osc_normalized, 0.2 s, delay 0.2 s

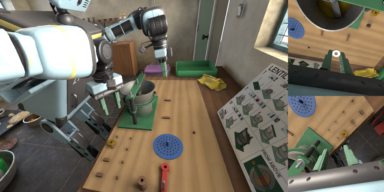R 334 -199 982, -1 0 -100, -57 -82 0, 44. L 519 42 1023, 14 -1 -99, 3 100 0, 22. Base. Camera 555 -554 1265, -21 83 -52, 98 20 -9

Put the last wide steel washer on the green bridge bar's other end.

[-0.045, -0.070, -0.250, 0.005, 0.006, -0.122, 0.20, -0.254, 0.149, -0.001, 0.001, 0.004, 0.185, 1.00, 0.000, 0.000, 0.000]
